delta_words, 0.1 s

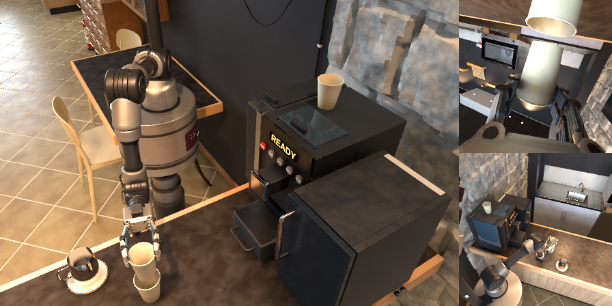R -240 829 599, 24 0 -97, 97 0 24, 65. Camera 1027, 0 63 78, 100 1 0

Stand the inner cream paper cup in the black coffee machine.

R right 8 up 1 away 3 ccw 2 close 1
